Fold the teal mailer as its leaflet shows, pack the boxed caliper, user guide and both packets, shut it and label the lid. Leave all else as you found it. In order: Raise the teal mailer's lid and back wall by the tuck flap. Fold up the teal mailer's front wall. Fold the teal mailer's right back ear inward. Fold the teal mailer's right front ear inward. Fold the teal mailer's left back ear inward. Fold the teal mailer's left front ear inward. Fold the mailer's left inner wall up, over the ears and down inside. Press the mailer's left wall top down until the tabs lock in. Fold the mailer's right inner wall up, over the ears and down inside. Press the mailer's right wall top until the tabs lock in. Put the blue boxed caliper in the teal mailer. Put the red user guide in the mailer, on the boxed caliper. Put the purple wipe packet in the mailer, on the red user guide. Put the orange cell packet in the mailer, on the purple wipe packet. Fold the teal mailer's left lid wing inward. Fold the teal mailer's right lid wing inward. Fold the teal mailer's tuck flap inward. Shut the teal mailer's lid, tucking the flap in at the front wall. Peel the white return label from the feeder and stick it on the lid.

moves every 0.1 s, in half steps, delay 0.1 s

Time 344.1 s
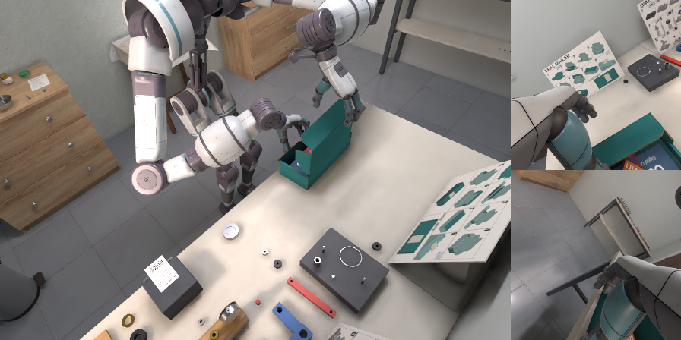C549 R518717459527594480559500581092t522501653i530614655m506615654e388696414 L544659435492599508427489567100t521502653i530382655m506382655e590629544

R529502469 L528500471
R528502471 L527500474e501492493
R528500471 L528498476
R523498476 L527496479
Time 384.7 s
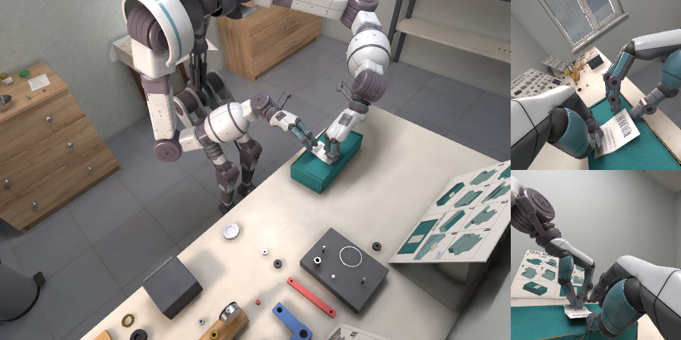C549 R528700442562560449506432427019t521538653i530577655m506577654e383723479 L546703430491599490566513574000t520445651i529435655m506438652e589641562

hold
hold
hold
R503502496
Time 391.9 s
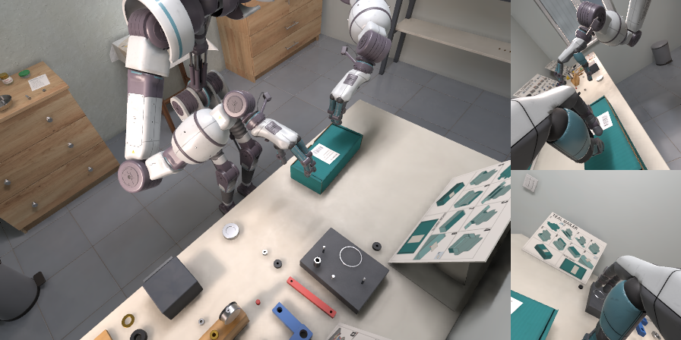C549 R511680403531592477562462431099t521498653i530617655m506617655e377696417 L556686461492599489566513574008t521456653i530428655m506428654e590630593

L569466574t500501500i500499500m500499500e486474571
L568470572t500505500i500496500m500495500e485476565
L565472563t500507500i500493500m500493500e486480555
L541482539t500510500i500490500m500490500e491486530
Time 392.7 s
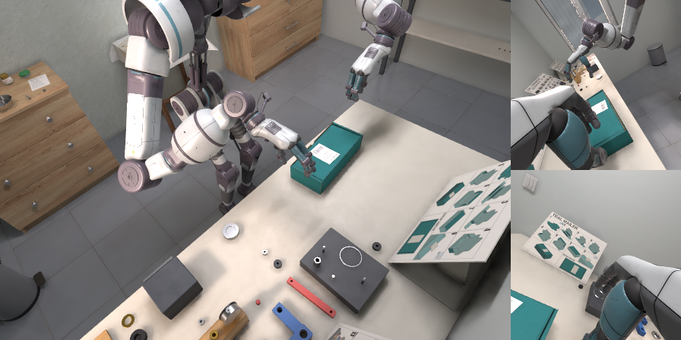C549 R511680403531592477562463431099t521498653i530617655m506617655e377696417 L574677480491599490566513574042t521473653i530411655m506410654e586623613

Lt500511500i500489500m500490500
L499500503t500511500i500490500m500490500
Lt500511500i500490500m500490500
Lt501511500i500490500m500489500
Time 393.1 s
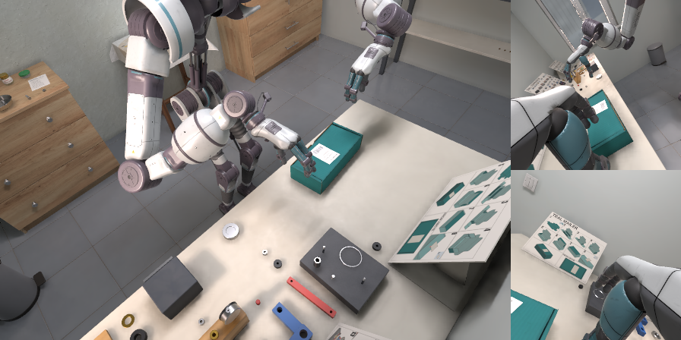C549 R511680403531592477562462431099t521498653i530617655m506617655e377696417 L574677480491599490566513574070t521487653i530397655m506397654e586623613

Lt501511500i500489500m500489500
Lt500510500i500491500m500490500
Li500494500m500494500
Lt500503500
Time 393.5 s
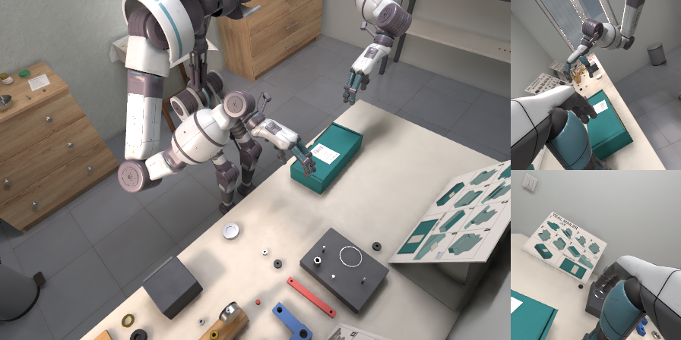C549 R511680403531592477562462431099t521498653i530617655m506617655e377696417 L574677480491599490566513574097t521500653i530384655m506383655e586623613

hold
hold
hold
hold
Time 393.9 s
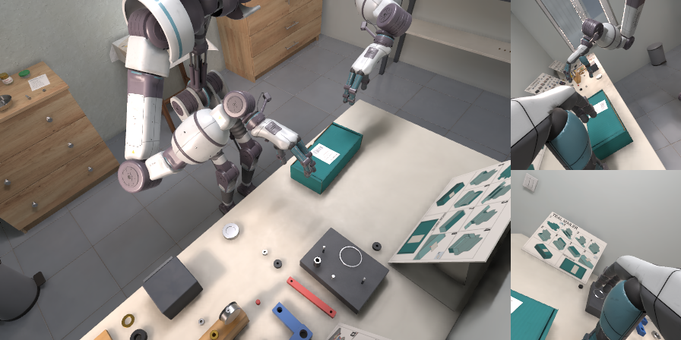C549 R511680403531592477562462431099t521498653i530617655m506617655e377696417 L574677480491599490566513574100t521502653i530382655m506382655e586623613

hold
hold
hold
hold
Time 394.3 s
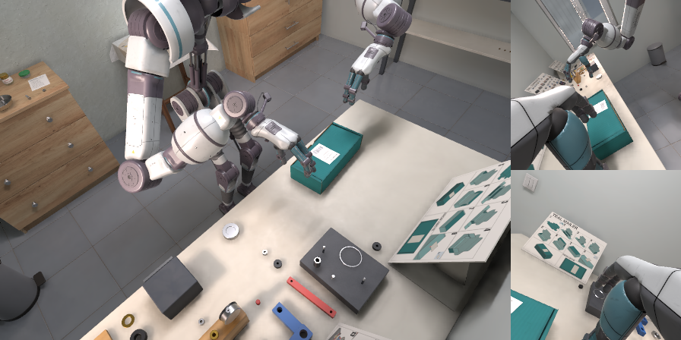C549 R511680403531592477562462431099t521498653i530617655m506617655e377696417 L574677480491599490566513574100t521502653i530382655m506382655e586623613

done
